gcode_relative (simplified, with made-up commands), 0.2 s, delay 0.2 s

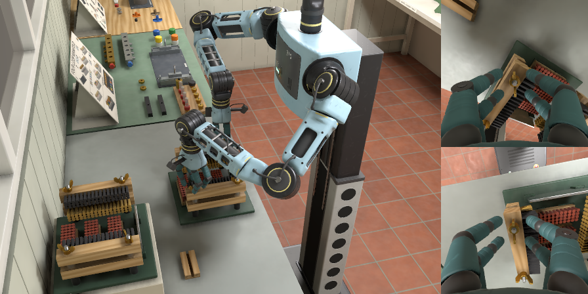R 298 -108 152, 0 0 -100, 17 99 0, 33, tips 18 -25 131, 19 25 131, -19 24 131, -19 -25 131. L 440 111 152, 0 0 -100, 49 -87 0, 32, tips 19 24 131, 19 -24 131, -19 -25 131, -19 25 131. Base. Camera 622 1228 1115, -19 -79 -59, -97 24 -1

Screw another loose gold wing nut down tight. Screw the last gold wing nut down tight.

T1 G91 G1 X0.2 Y0.1 Z-0.4 A-0.4 B0.2 C0.4 S19.1
T1 M100 (thumb) 0.0 3.8 0.0
T1 M100 (index) 0.0 -3.1 0.0
T1 M100 (middle) 0.0 -4.4 0.0
T1 M100 (ring) 0.0 3.5 0.0
T2 G91 G1 X0.2 Y0.1 Z-0.4 A0.0 B0.0 C0.5 S17.7
T2 M100 (thumb) 0.0 -2.9 0.0
T2 M100 (index) 0.0 4.4 0.0
T2 M100 (middle) 0.0 3.5 0.0
T2 M100 (ring) 0.0 -4.1 0.0
